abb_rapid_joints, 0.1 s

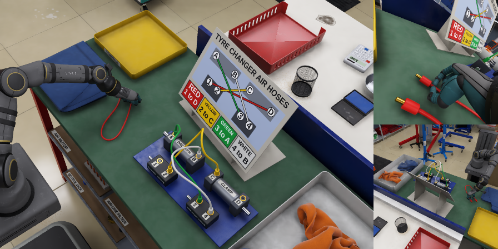R joints 128 -55 134 85 2 31 85, 607 109 0, 19 13 -97, 58 -82 1, 0, tips 15 30 92, 16 45 93, 6 37 56. Torso joints 529. Base. Camera 39 -847 1315, 41 45 -80, 78 -63 4
MoveAbsJ [128.4,-55.3,134.4,84.7,1.8,31.2,85.2], vmax, fine, tool0;
g_MoveTo 0.0;
Set_thumb [15.0,30.2,91.6];
Set_index [16.5,44.8,92.8];
Set_middle [5.7,36.7,56.3];
Set_torso [528.8];
Set_base [0.0,0.0,0.0];

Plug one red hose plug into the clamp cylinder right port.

MoveAbsJ [128.0,-54.3,133.5,84.8,3.2,31.7,82.7], vmax, fine, tool0;
Set_thumb [15.0,38.2,87.6];
Set_index [17.3,38.0,88.4];
Set_middle [5.7,36.7,54.5];
Set_torso [529.7];
Set_base [0.0,0.2,0.0];
